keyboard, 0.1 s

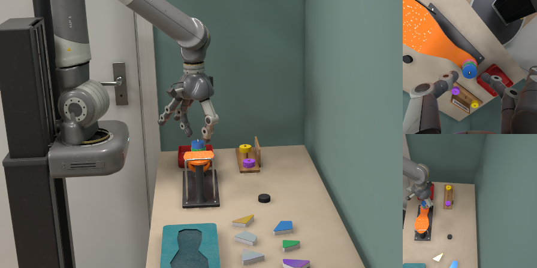R -38 610 1836, 0 100 0, -67 0 74, 50, tips 0 -38 176, 30 124 157, 0 35 178, -30 125 157. Camera 755, -1 32 95, 100 4 0

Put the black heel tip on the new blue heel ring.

> d5 r9 s3
